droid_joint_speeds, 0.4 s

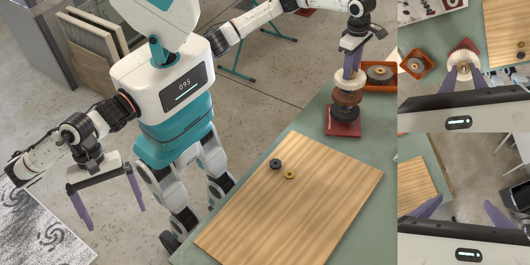R joints 145 81 -101 112 98 -115 54, 367 -442 340, 31 -14 -94, -42 -91 0, 128. L joints 128 62 -115 74 104 -103 10, 474 476 252, 0 0 -100, 0 -100 0, 40. Torso joints 383. Camera 982 -548 1166, -57 39 -72, 68 72 -15

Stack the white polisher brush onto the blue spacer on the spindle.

[0.00, 0.00, 0.00, 0.00, 0.00, 0.00, 0.00, 0.00, -0.01, 0.01, 0.00, 0.01, -0.01, 0.02, 0.00, 0.58, 0.000]
